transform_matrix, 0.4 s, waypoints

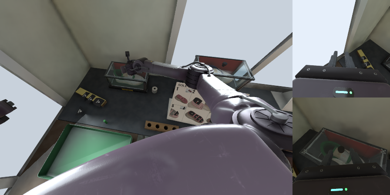R 740 -105 1069, 77 0 -64, 0 -100 0, 55. L 524 474 1225, 77 28 -58, 34 -94 0, 24. Base. Camera 121 -23 1626, 49 -19 -85, -35 -94 0
right matrix: 0.641 0.002 0.768 0.740 0.004 -1.000 0.000 -0.105 0.768 0.003 -0.641 1.069; gripper: 0.055
left matrix: 0.542 0.341 0.768 0.524 0.195 -0.940 0.279 0.474 0.817 -0.001 -0.576 1.225; gripper: 0.024
base: 0.000 0.000 0.000

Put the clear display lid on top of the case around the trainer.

right matrix: 0.644 -0.002 0.765 0.666 -0.002 -1.000 -0.001 -0.105 0.765 -0.001 -0.644 1.103; gripper: 0.099
left matrix: 0.545 0.330 0.770 0.524 0.191 -0.944 0.270 0.474 0.816 0.000 -0.578 1.225
base: 0.000 0.000 0.001
